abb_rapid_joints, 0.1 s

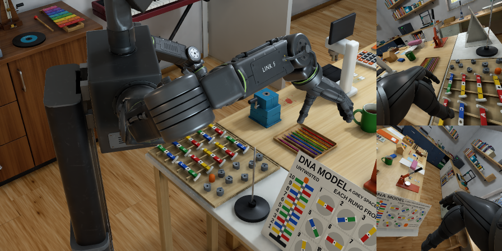R joints -7 126 25 120 102 -56 48, 461 -273 608, 0 0 -100, 100 0 0, 81, tips 13 -10 103, 18 89 104, 3 89 105, -11 90 102, -24 88 86. L joints -7 66 -16 66 125 -52 -63, 373 487 163, -13 -32 -94, -93 38 0, 43, tips 13 0 105, 13 -75 106, 6 -37 62, -9 -34 56, -18 -32 51. Torso joints 901. Base. Camera 28 -1148 1266, 12 80 -58, 98 -18 -4
T_ROB_R: MoveAbsJ [-7.1,126.3,24.6,120.3,101.8,-56.5,47.9], vmax, fine, tool0;
T_ROB_R: g_MoveTo 80.6;
T_ROB_R: Set_thumb [12.6,-10.3,103.3];
T_ROB_R: Set_index [17.7,89.0,104.3];
T_ROB_R: Set_middle [3.3,89.5,105.3];
T_ROB_R: Set_ring [-10.5,89.9,102.2];
T_ROB_R: Set_little [-23.7,87.8,85.8];
T_ROB_L: MoveAbsJ [-7.3,66.1,-16.0,66.2,125.4,-51.8,-62.8], vmax, fine, tool0;
T_ROB_L: g_MoveTo 43.5;
T_ROB_L: Set_thumb [12.9,-0.1,104.6];
T_ROB_L: Set_index [12.7,-75.4,105.9];
T_ROB_L: Set_middle [5.5,-36.9,62.5];
T_ROB_L: Set_ring [-8.5,-33.8,55.8];
T_ROB_L: Set_little [-18.2,-32.4,50.7];
Set_torso [900.8];
Set_base [0.0,0.0,0.0];

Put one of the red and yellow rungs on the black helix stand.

T_ROB_L: MoveAbsJ [-10.6,62.1,-14.9,64.1,125.8,-38.2,-54.6], vmax, fine, tool0;
T_ROB_L: g_MoveTo 32.5;
T_ROB_L: Set_thumb [12.8,-8.4,104.4];
T_ROB_L: Set_index [12.6,-72.1,105.4];
T_ROB_L: Set_middle [5.5,-36.9,62.4];
T_ROB_L: Set_ring [-8.6,-33.5,56.0];
T_ROB_L: Set_little [-17.7,-32.4,51.2];
Set_base [0.0,-0.1,0.0];
